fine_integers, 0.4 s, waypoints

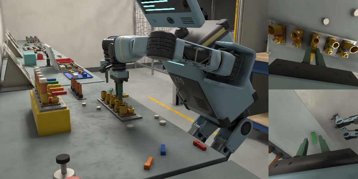R 373 -372 60, 0 0 -100, -90 44 1, 36. L 449 -38 65, 0 0 -100, 1 -100 0, 15. Base. Camera 877 1118 408, -39 -89 -25, -91 40 -1
37262,-37159,6031,16654,-26616,-97,3603,44860,-3754,6459,31400,196,-36,1516,0,0,0

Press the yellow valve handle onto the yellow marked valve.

37254,-37156,6030,16655,-26615,-97,3603,44830,-3782,5203,31399,196,-15,0,-8,8,0
